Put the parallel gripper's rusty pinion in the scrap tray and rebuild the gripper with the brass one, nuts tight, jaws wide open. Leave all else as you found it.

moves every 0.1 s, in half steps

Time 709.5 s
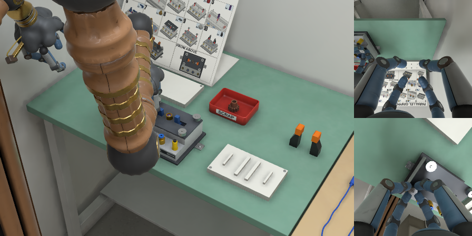C541 R476756548500600500561500421018t500481677i519500678m500518677r481500678e478692444 L417720570526588538406533488050t500535679i535500679m500465679r466500679e346679455

R498498498502576500500
R498498498500556500500
R498498500500530500500
hold
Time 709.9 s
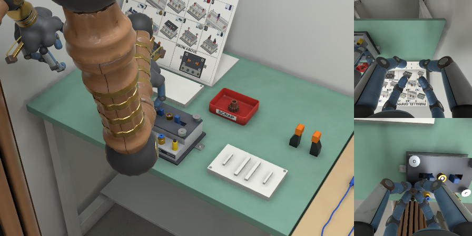C541 R476756548500600500522500402018t500481677i519500678m500518677r481500678e477692444 L417720570526588538406533488050t500535679i535500679m500465679r466500679e346679455

hold
R500498498500500500500
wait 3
Rt500508496i487502493m500489494r514497492
Rt500503498i494501497m500495497r506499497
Rt500499500i501500500m500501500r499500500
Rt500499500m500501500r499500500
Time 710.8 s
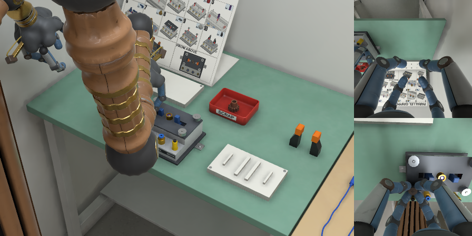C541 R476756548500600500521500402021t500480678i520500678m499520678r480501678e477692444 L417720570526588538406533488050t500535679i535500679m500465679r466500679e346679455

Rt500498500i502500500m500501500r499500500
Rm500501500r499500500
hold
Ri501500500
hold
R500496498i502500500
R500492498
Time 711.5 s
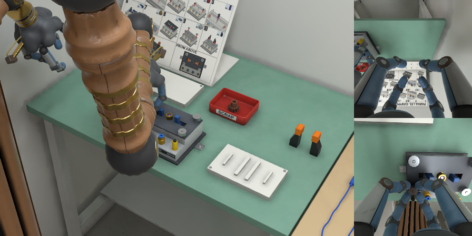C541 R476756548500600500521500402023t500478677i521500678m499521678r479501679e477692444 L417720570526588538406533488050t500535679i535500679m500465679r466500679e346679455

R498492498500498500500i501500500
R498492498
R500494498500482500500i499500500
R500496498500460500500
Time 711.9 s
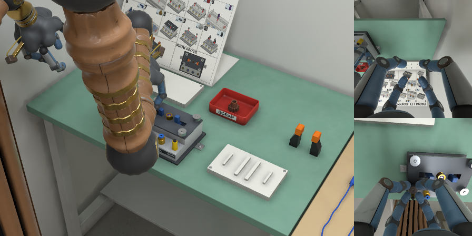C541 R476755548500600500527500404023t500478677i522500678m499521678r479501679e477692444 L417720570526588538406533488050t500535679i535500679m500465679r466500679e346679455

R500498496500436500500
R500500496500418500500
R500500496500408500500i501500500m500501500r498500500
R500498498500404500500t500498501i502500501m500502500
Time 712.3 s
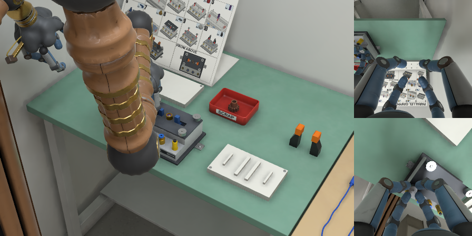C541 R476755548500600500576500435023t500478677i522500678m499521678r478501679e478692444 L417720570526588538406533488050t500535679i535500679m500465679r466500679e346679455

R498498498500404500500m501503501r497499500
R500500498500404500500t500498501i502500501
R500500498500402502500e514498501
R500498498500402502500m500501500e516498501
